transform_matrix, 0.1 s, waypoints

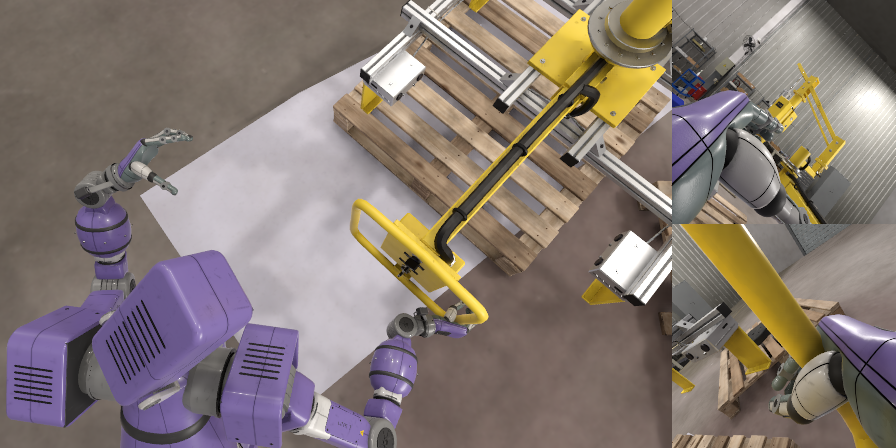R 349 -677 603, 76 -55 -34, -58 -81 0, 6, tips 15 37 125, 21 57 125, 4 57 125, -12 58 122. L 529 83 967, -14 -99 6, -92 11 -38, 96, tips 15 12 123, 21 -106 124, 4 -106 125, -13 -107 122. Camera 228 -306 1781, 25 3 -97, 13 -99 0
right matrix: 0.278 -0.583 0.763 0.349 -0.200 -0.812 -0.548 -0.677 0.939 0.000 -0.343 0.603; gripper: 0.006; thumb: 0.015 0.037 0.125; index: 0.021 0.057 0.125; middle: 0.004 0.057 0.125; ring: -0.012 0.058 0.122
left matrix: -0.367 -0.920 -0.139 0.529 0.104 0.108 -0.989 0.083 0.924 -0.377 0.056 0.967; gripper: 0.096; thumb: 0.015 0.012 0.123; index: 0.021 -0.106 0.124; middle: 0.004 -0.106 0.125; ring: -0.013 -0.107 0.122

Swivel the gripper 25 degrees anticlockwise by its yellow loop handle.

right matrix: 0.278 -0.592 0.756 0.349 -0.205 -0.806 -0.556 -0.676 0.938 0.000 -0.345 0.603; gripper: 0.027; thumb: 0.014 0.022 0.124; index: 0.021 0.069 0.125; middle: 0.004 0.068 0.125; ring: -0.012 0.069 0.122
